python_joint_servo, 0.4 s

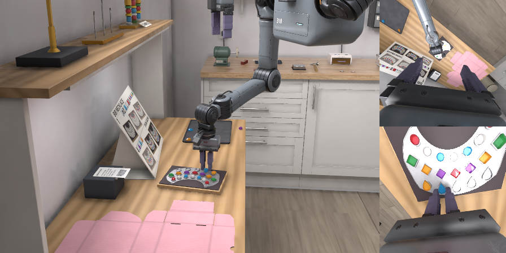R joints -5 2 -26 89 1 -83 148, 356 -88 38, 0 0 -100, 84 -54 0, 17. L joints 135 3 -100 113 -63 37 -155, 315 -56 539, 0 0 -100, 0 100 0, 94. Torso joints 616. Base. Camera 856 1317 709, -28 -90 -32, -95 30 -1
right.servo_j([-0.090, 0.041, -0.459, 1.558, 0.011, -1.456, 2.590])
right.gripper.move(0.017)
left.servo_j([2.348, 0.059, -1.753, 1.980, -1.102, 0.653, -2.705])
left.gripper.move(0.094)
torso.move(0.616)
base.move(0.000, 0.000, 0.000)

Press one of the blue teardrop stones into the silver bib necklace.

right.servo_j([-0.090, 0.043, -0.460, 1.551, 0.014, -1.448, 2.590])
right.gripper.move(0.000)
